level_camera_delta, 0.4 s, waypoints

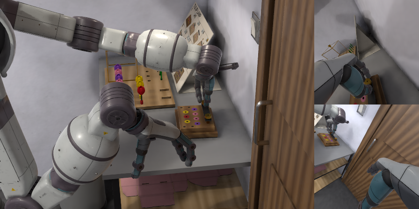R -15 810 1117, 0 100 0, 91 0 42, 119, tips 21 -13 152, 30 130 154, 6 130 155. L 151 985 1778, 1 100 0, 23 0 -97, 20, tips 22 -36 154, 34 -77 154, 9 -75 154. Base. Camera 1068, -2 49 87, 100 3 0

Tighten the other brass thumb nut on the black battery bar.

R500500500500500500500 L497500497500579500480t503468489i498514495m499514493 B500500500
